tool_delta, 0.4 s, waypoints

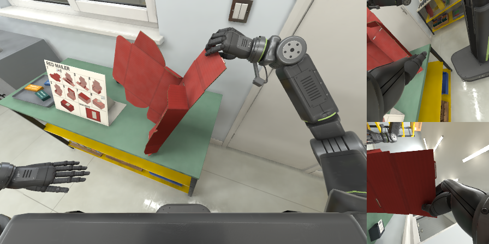R 79 219 417, -68 49 55, -70 -66 -27, 0, tips 13 33 104, 17 42 105, 4 43 105, -10 42 99, -23 46 91. L -390 462 85, -7 100 -2, -95 -7 -31, 25, tips 47 -87 62, 23 -120 81, 4 -129 86, -15 -121 82, -33 -103 72. Base. Head 0 54. Camera 1453, 0 81 58, 100 0 0

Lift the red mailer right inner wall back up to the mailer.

R504399477499500502500t502528485i498475484m500498499r501495497l500500500 L500500500500500500499t500500500i500499500m500499499 E500500
